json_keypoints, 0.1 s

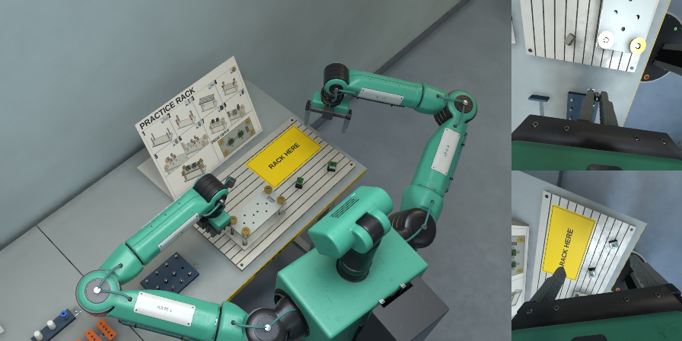R 513 -326 193, 0 0 -100, -76 -65 -1, 110. L 427 165 136, 0 1 -100, -99 -17 0, 11. Base. Camera -269 593 1616, 44 -36 -82, -59 -81 4
{"right": {"points": [513.0, -326.8, 313.1, 563.1, -284.3, 193.5, 463.8, -368.2, 192.7]}, "left": {"points": [427.4, 163.9, 256.2, 411.8, 162.4, 136.3, 442.0, 167.5, 136.2]}, "base": [0.0, 0.0, 0.000]}

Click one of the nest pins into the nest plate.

{"right": {"points": [512.6, -326.6, 313.5, 562.8, -284.0, 193.9, 463.5, -368.0, 193.0]}, "left": {"points": [422.9, 109.9, 255.8, 412.8, 108.5, 135.9, 432.5, 111.8, 135.8]}, "base": [-0.2, -0.2, 0.000]}
